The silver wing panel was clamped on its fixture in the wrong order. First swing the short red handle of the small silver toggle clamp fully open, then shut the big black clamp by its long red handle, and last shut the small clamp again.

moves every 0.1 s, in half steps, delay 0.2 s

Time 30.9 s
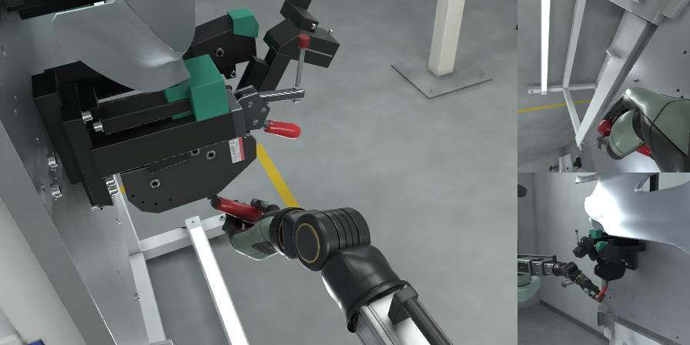C542 R484657398480512597433571478002t515544621i520563625m504561625r488560622e521631332

R519480493505500480500t500499500m500498499
R517478494507498478500t500502500i500491498
R517476494508498475500t500503499
R517472494510498475500m500497498
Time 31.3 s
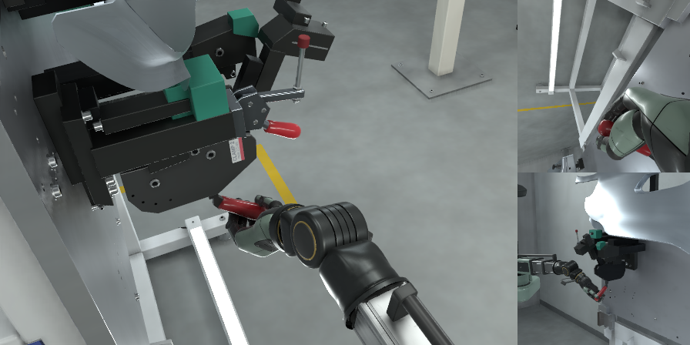C542 R486655399482511598439577480004t516543621i521564626m504561625r487561622e521629332

R517470494510498473500t500502499
R515468492510498473500t500500499i500490497
R513468493509498471500t500499500m500497499
R510466491509500471500
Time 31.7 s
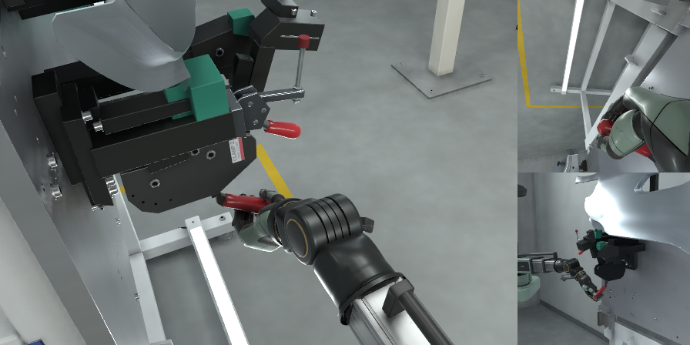C542 R488652400483509598451585484004t516545621i521565626m504562625r487561622e519626331

R508466490509500471500t500505498i499487496m500496498
R508466490510500473500t501507497m500495498
R508466490510500473500t501507497
R508466490510500473500t500507498i498485496
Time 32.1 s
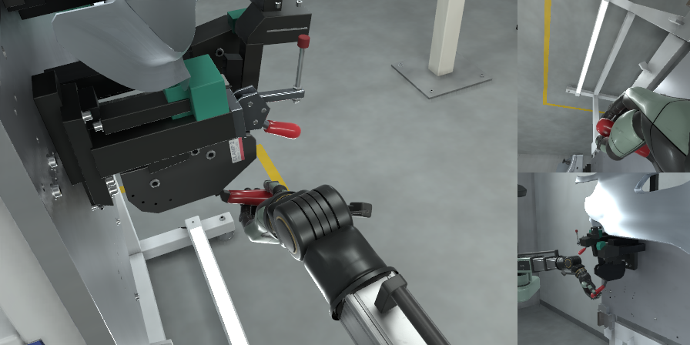C542 R490649400484506598466593489005t516544621i522566626m504562625r487561622e516622331

R507466488508500473500
R505468488508498475500
R503470489507498478500t500505498i499485496
R503472487507500478500t500503498i499486496m501496498
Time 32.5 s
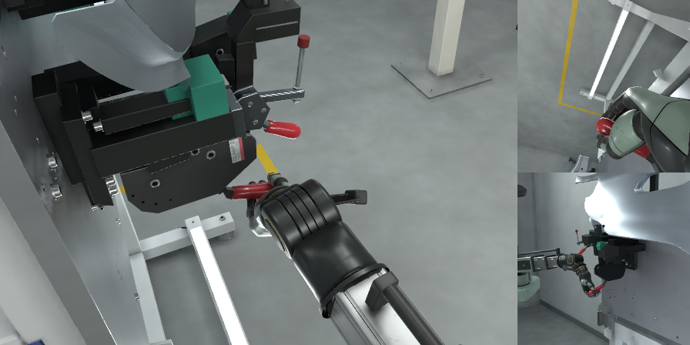C542 R492645401485503599481598494004t517545621i522567626m503562625r487561622e514620330

R501474487505500480500t500501499i499487496
R501476485506500482500t499500500i498488497m500497499
R499480486503500487500t499502500
Rt499505498i498486496m500496498
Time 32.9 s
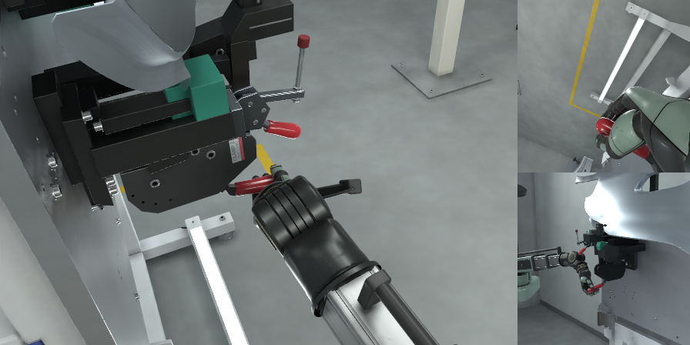C542 R494642401485501599494600499005t517545621i522567626m504562625r487560622e511618329

hold
R496490484t500503498i499487496
R496490484t499501499i499487497
Rt499503499
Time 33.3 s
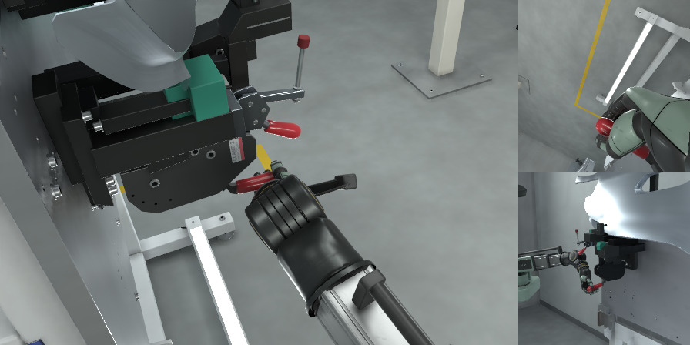C542 R494640402485500599500600500005t517545621i521567626m504562625r487560622e510618329

R496490484t500507497i499485496m500495498
R496486484501498498500i499484496
R499482486502498493500
R499478486503498489500t500505498i499485496
R499476486503500487500t500504498i499486496m501496498
R499474486503500485500
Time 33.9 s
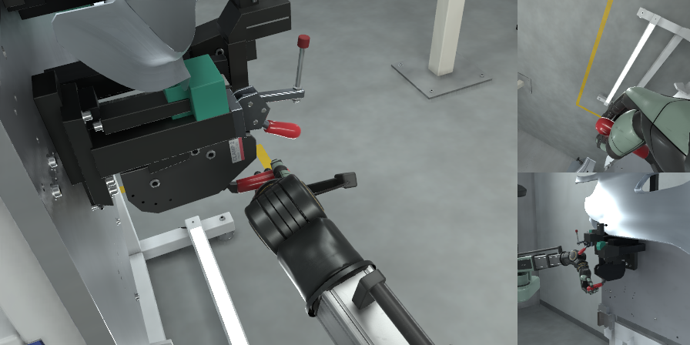C542 R494639402484499599503600502004t517545621i522567626m504562625r487560622e510617329

R499470486504500485500t499503499
R499470486504500483500
R499466486506500482500t500505498i498484496m500495498
R499462486506500482500t500506497i498481495m500493497
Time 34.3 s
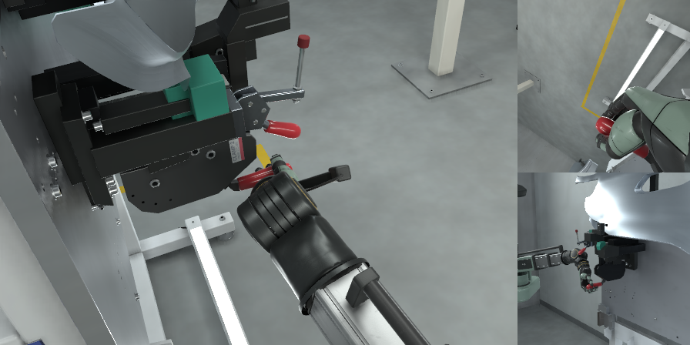C542 R494637402484498599511599504005t517546621i522569626m504563626r487561622e509616329

R501458485508500482500t500506497i499479495
R501456487506500482500t500507497i499475494m501490496
R501454487506500484500t501509496i499471493m501487496r501494498
R499458486505500486500t501513493i499469492m501487495r501494498
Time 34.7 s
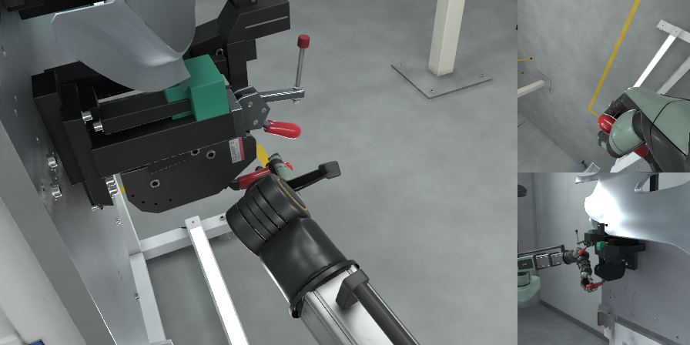C542 R494635402484496599521597507007t517550619i521576627m503567626r487564622e506616327

R499458486505498488500
R501458487504498491500t501509495i500467492
R504492491500500500500t501509495
hold
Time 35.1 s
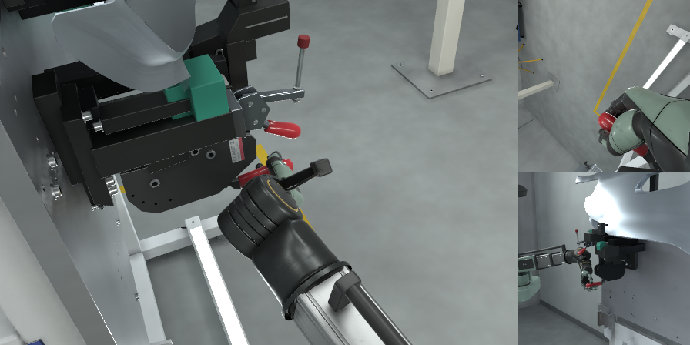C542 R494633402484495599528595510006t518553618i520579627m503568627r486565622e505615327

hold
Rt500511493
R502484489500500498500t500512493r501495499
R502484489
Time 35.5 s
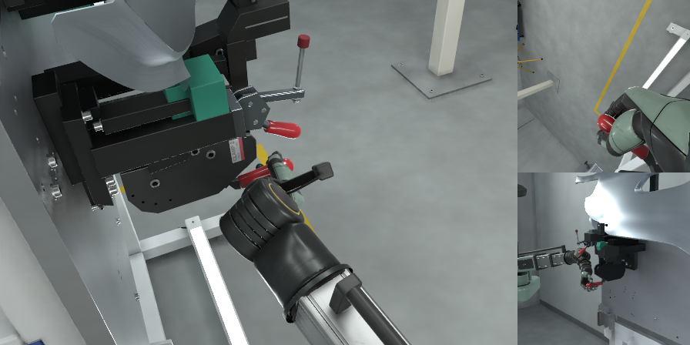C542 R494634402485494599527596510003t518550619i520574626m504564626r487561621e505617327

R502486491
Rr501495498
R502488491
R502488491t500508496i500483497m500494498r500498499
R502490491498500500500t500502499i500498500m500499500r500500501
R502492489497498505500t500500499i500501500m500501500r500501501
R502496489496498509500t500499500i500501500m500501500r500501500
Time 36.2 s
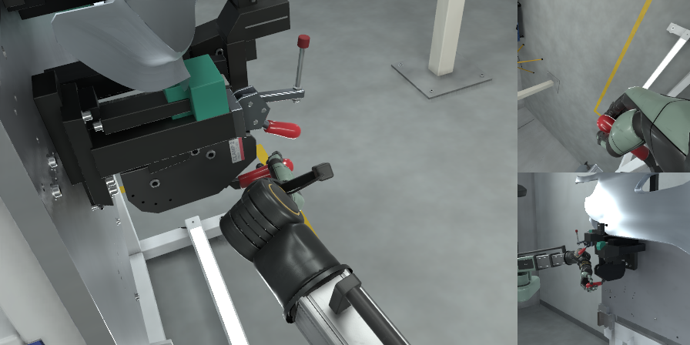C542 R494635402485494599527596510002t518549619i520572626m504562625r487559621e505617328

R502500489493498514500t500501500i500498500r500499499
R502506489492500516500t500501500r500499499
R502508489492500516500t500498500i500501500m501502499r500502499
R502510489492498516500t499488501i500504499m501506498r500509499
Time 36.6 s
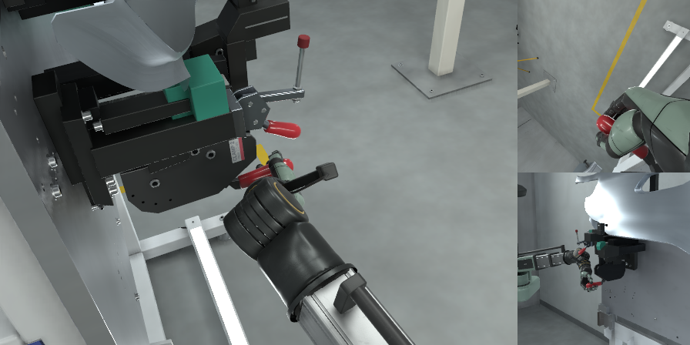C542 R494635402484495599523597509008t518547620i520576627m503566626r487562622e506617328

R502510489492498516500t497478502i500507499m501510498r501510499
R503508485493498514500t496471502i501507499m500513499r501515499
R504504483t497475501i501508499m500511500r501512500
R507502478t499487501m500506501r500509500
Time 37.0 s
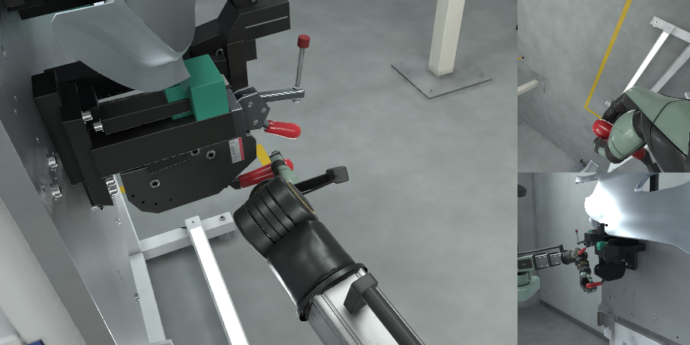C542 R495636400484497599513599505025t517535622i520579626m504572625r487570621e508616327

R509498471i500503500
R511498462i500500501r500501500
R514498457i500498500
R516500455i500497500
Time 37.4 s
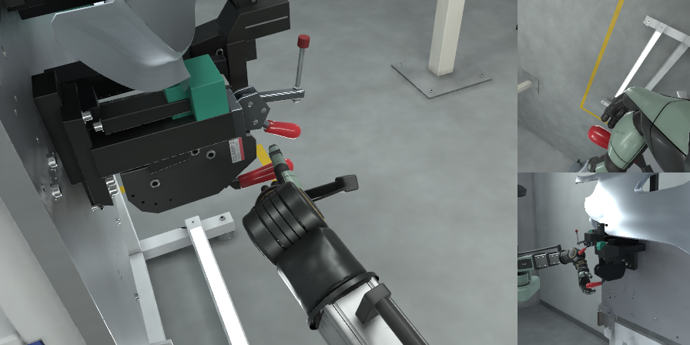C542 R496637397484499599509600503057t515512624i521586625m504582625r488582621e510617324

R513500460i500497500
R508500473i500497500
hold
hold
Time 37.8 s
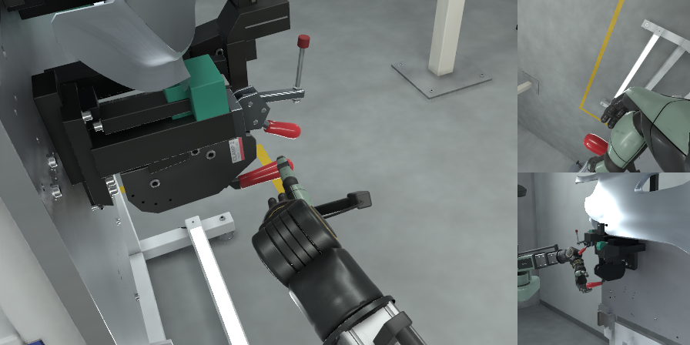C542 R498637389484499599509600503056t515512624i521584625m504582625r488582621e513617318

hold
R503496489499500504500t500501500i500499500m500499500
R506494476498498507500t500502500m500498500r500499500
R512492464497498511500t500504500i500498500
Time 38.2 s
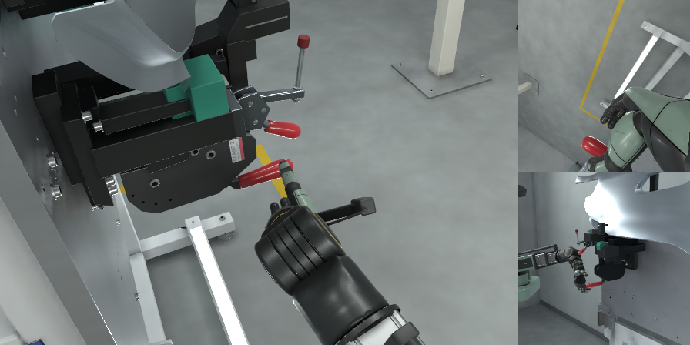C542 R499637388484499599509600503055t515512624i521581625m504582625r488582621e514617316

R514488457497496511500t500501500
R516484455497496513500t500503500i500498500m500499500r500498500
R515480453497496513500t501508499i500495499m500497499r500497500
R515474453496496515500t500501500i500499500m500499500
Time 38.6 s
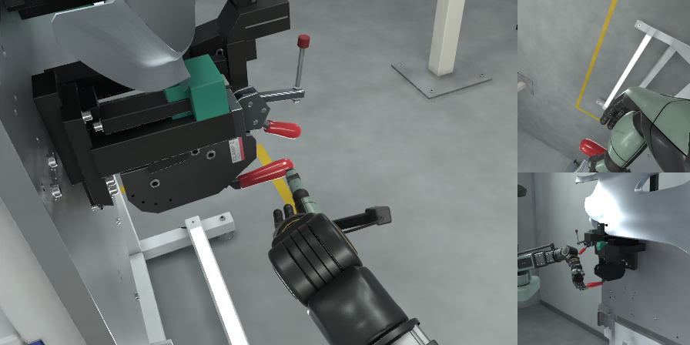C542 R501636382483499598504600501050t515514624i521580625m504580625r488581621e517616312

R516466455496496517500t500505500i500497500m500497500r500498500
R514460455494494518500t500498500i500500501m500499500
R512454456496494517500t500499500i500499500r500499500
R511450458494494518500t500498500m500499500r500498500
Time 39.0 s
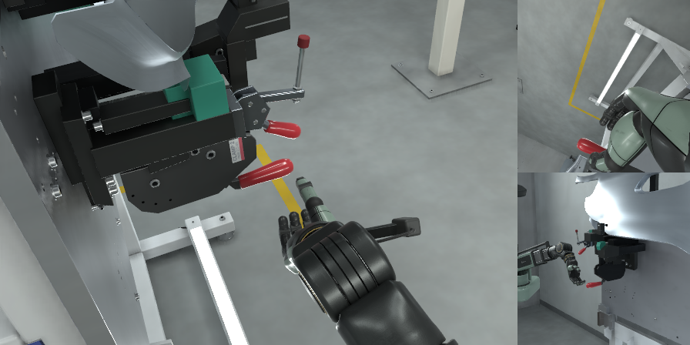C542 R503632374480500598494600499043t515519624i521577625m504578625r488578621e523613305

R510446463495494520500t500501500i500498500r500499500
R509442469495494520500t500502500r500498500
R508442473496494519500t500509499i500495499m500498499r500497500
R505442478496494519500t500502500i500498500m500497500
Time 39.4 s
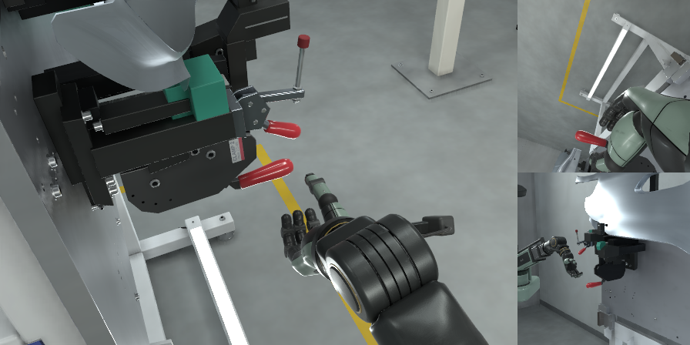C542 R505623367477501597484599495043t515518624i521575625m504576625r488577621e529606299

R502444481495496520500t500504500i500497500m500498500r500497500
R499444488495496520500t501510498i500493499m500496500
R499448494495496520500t500500501i500499500m500499500r500498500
R496454501496494517500t500499500i500500501
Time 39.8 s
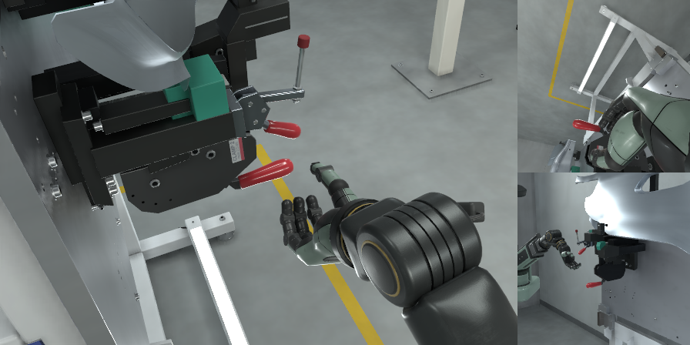C542 R506614363474501597473596492034t515523624i521572625m504574625r488573621e533599297

R495458503496494517500t499495502i500502501m500499501
R492464508496494517500t500498500m500498500r500499500
R492468510496496517500t500500501m500499500
R491474513497496515500t500502500i500499500r500498500
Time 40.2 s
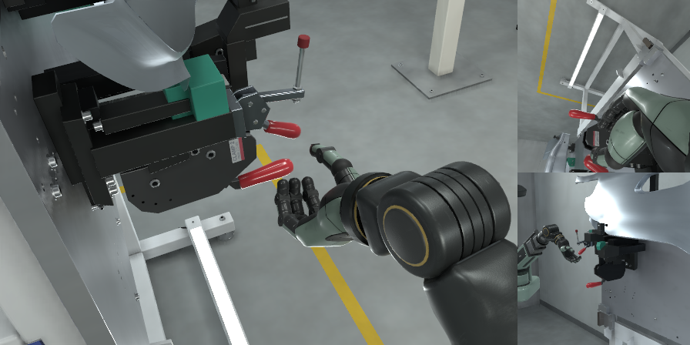C542 R506606363471501596463592488032t515524624i521570626m504572625r488572621e536593298

R489478515497496513500t500501500m500499500
R489484515497496511500m500498500
R491488514498496509500
R492494510498498507500
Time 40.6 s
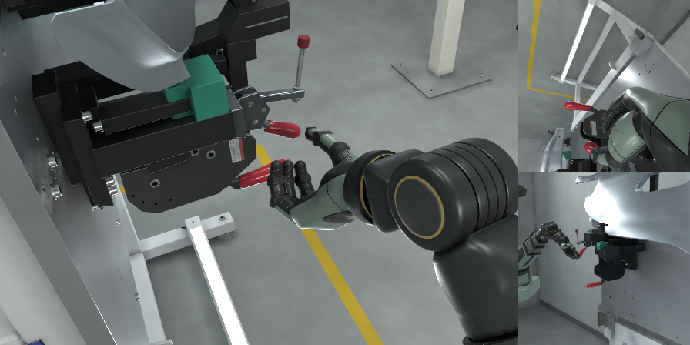C542 R504602365469500595456588485030t515525625i521569626m505571625r488570621e538590300

hold
hold
hold
R498500507
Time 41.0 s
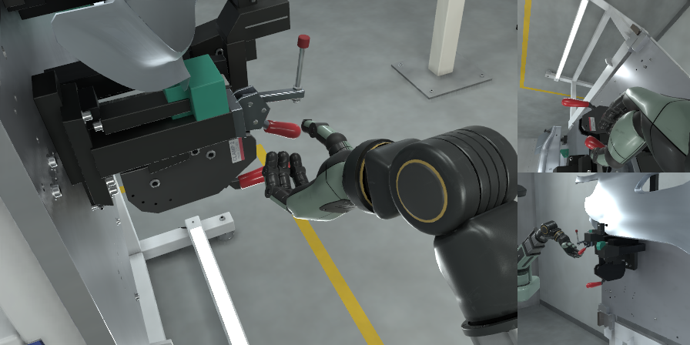C542 R503601366468500595452586483030t515525624i521569626m505569625r488570621e538589303

R495500514t500501500i500499500m499499500r500499500
R491500521
R488500526m500499500
R486500528
R488500528
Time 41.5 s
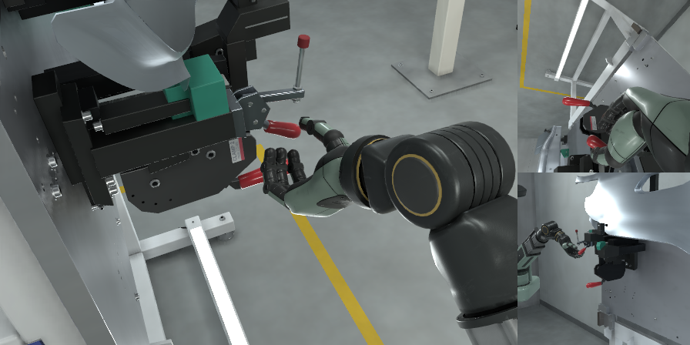C542 R502601368468500595452586483028t515525625i521568626m504569625r488569621e538589304

R490502525
R491502521
R493500514
hold
